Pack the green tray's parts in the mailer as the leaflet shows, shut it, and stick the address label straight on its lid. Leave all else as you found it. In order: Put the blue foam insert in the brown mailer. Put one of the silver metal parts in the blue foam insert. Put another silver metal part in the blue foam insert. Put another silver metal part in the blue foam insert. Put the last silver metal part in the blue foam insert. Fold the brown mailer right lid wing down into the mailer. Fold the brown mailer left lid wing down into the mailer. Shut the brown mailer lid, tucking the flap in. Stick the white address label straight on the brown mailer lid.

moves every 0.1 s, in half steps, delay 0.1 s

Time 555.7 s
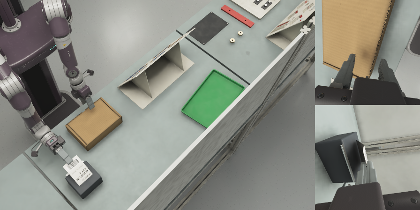C561 R420863381572517432513402488000e368786431 L431870455521594474429533562049e410753499

R517474594 L538492484492482520500
R519482604500500500500 L538490484492482520500
R519492608500500500500 L538490482490484520500
R517500608500500500500 L538490478490484520500
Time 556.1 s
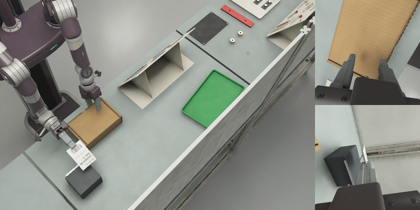C561 R423857398571519432513402487000e375778443 L440868451510595471417524551049e421750495

R517508606502500500500 L538490478490482520500
R519510606 L540490478490482520500
R517510608500500502500 L540488478488484520500
R517508608 L538488480490484520500
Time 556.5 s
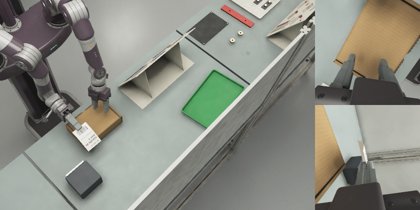C561 R427859421571520432514402486000e383778462 L449867447499594465408514538049e432750493

R517506608502500500500 L538488480490484520500
R515504600502502500500 L536490480490484518500
R508502562 L522492488494490512500
R502502522 L506496496498496504500
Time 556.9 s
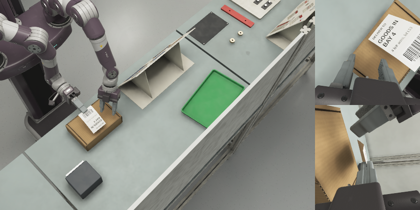C561 R430860444570521432515402485000e386779484 L457865443490590457403502526049e439753495

hold
R498498498500498500500
hold
R498498502
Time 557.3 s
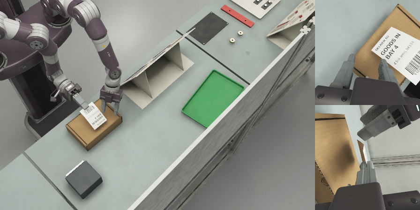C561 R431860446570521432515402485000e386780486 L458865442489589456403500524049e440754495

hold
hold
hold
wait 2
R498508502 L496496500500500500460
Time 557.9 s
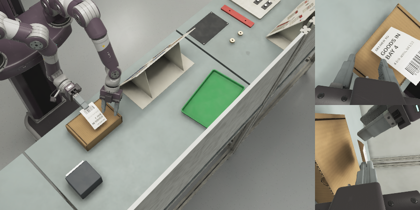C561 R431860446570521432515402486000e386780486 L458865442489589456403500524049e440754495

R498518502 L494498498500500500460
R496528500 L486504488500500500460
R496534500 L474510476
R496536502 L460516464
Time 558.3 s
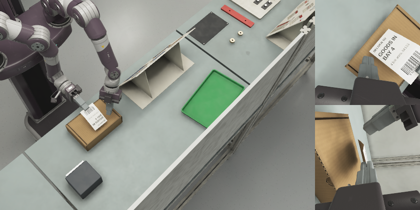C561 R431864446570521432515402486000e387784486 L457865441489589456403500524000e439754494

R498536502 L450520454
R496536502 L452522454
R496532502 L458524460
R498520502 L472524474
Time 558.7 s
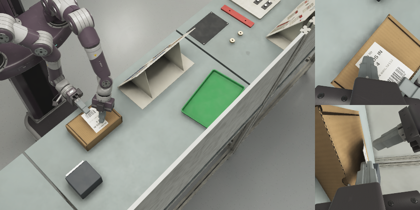C561 R430872446570520432515402486000e388792487 L448870432489589457403500524000e434759487

R498506502 L486524488
L494522498
L498520500
L498512502
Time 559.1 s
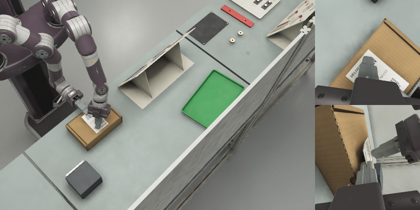C561 R430875447570521432515402486000e388795487 L444875428489589456403500524000e432764484

hold
hold
R498498502500500500513
hold
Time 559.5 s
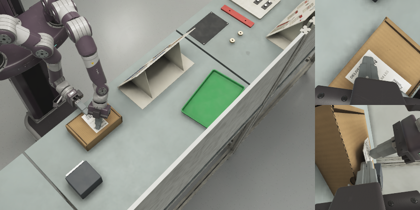C561 R430875447570521432515402486000e388795486 L444876428489589456403500524000e432765484

hold
hold
R496500502
R490498510502500502500
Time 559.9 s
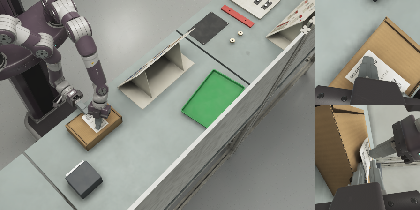C561 R430875447570521432515402486012e388794487 L444876428489589456403500524000e432765484

R480498514504500504500
R462496502508500508500
R450492482512500512500 L498502502
R440492456516500516500 L498492502
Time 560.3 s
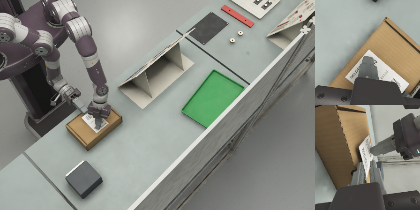C561 R426875448569525433518403483013e387791488 L444876428489589456403500524000e432765484

R432490434520500518500 L494482506
R432488430524500522500 L474480522
R436484434524500524500 L456490540
R442480438524500526500 L464510534
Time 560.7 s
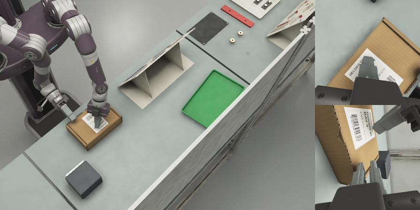C561 R413873436565545438532411469013e384779471 L442874430489589456403500524000e431761485

R448480442524502526500 L484524518
R452480444524502526500 L496520506500500500500
R452480444526500526500 L500506504
R450478442526500526500 L500492504
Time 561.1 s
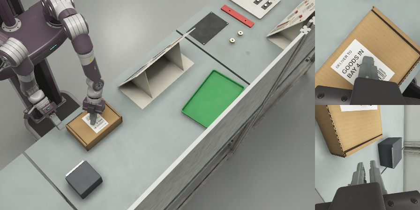C561 R401869423554567448548425454013e373761451 L438877434489589456403500524000e430762485

R452478446524500524500 L496482508
R470484468514502516500 L476480526
R488492490 L456490544
L464510536
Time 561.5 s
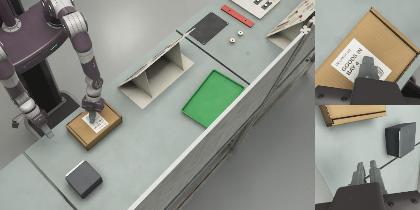C561 R392865412542582461559443443013e361749442 L435874436489589456403500524000e428759486

R502498502 L484524518
L496520506
L500504502
L500480502
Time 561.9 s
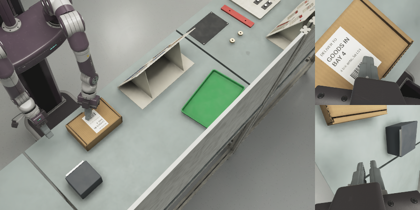C561 R392865412541582460559443443013e361749442 L431877440489589456403500524000e426760486

L500458502
L498464502
hold
hold
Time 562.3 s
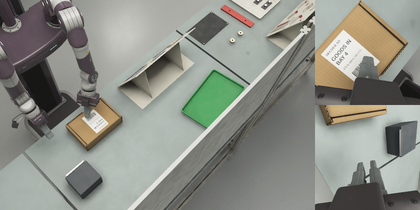C561 R392865412541582460559443443013e362749442 L431871440489589456403500524000e425755488

L500498502
hold
hold
L500498504
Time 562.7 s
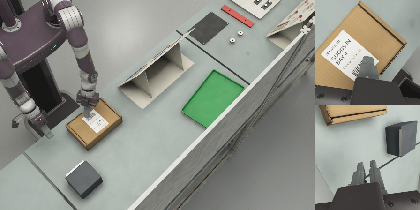C561 R392865412541582460559443443013e362749442 L431871440489589456403500524000e425754488

hold
hold
hold
R500494502500500500540 L508486520500500500540
R500488502500500500540 L518472540500500500540
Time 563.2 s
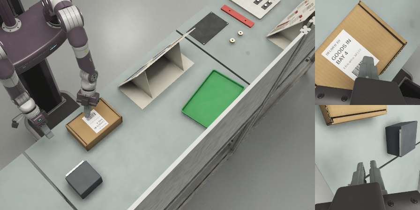C561 R392865412541582460559443443013e362749442 L431871441489589456403500524000e426754488

R500486504500500500540 L528462558498500500540
R498486504500500500540 L534456570500500500540
R498486502500500500536 L534452572500500500540
R500488502 L534450572500500500515
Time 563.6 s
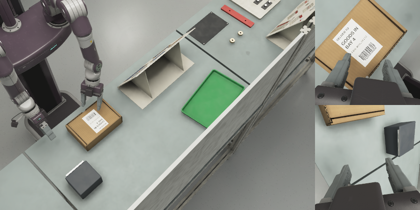C561 R392863412541582460559443443087e361747443 L437864452489589456403500524079e430746497

R500488502 L536452572
R500488502 L532456568
L518472544
R498496502 L506490516
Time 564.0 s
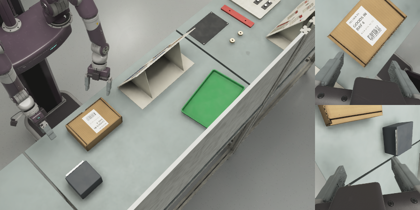C561 R392860412541582460559443443094e360745445 L444853467489589455403501524094e433737509

R498498500
hold
hold
hold
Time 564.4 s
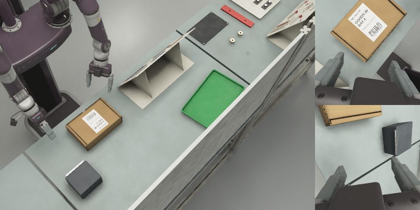C561 R392860412541582460559443443094e359744445 L445852468489589456403500524094e434736511

hold
hold
hold
hold
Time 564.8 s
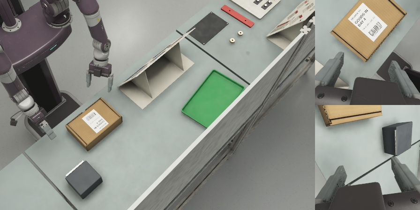C561 R392860412541582460559443443094e359744445 L445852469489589456403500524094e434735511

hold
hold
hold
hold
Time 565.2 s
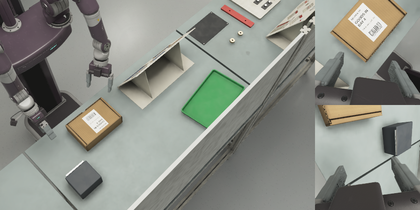C561 R392860412541582460559443443094e359744445 L445852469489589456403500524094e434735511

hold
hold
hold
hold
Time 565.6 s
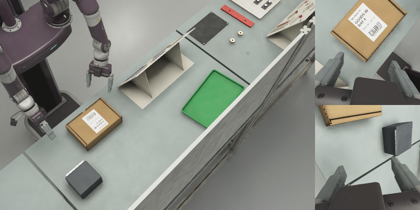C561 R392860412541582460559443443094e359744445 L445852469489589456403500524094e434735511

done
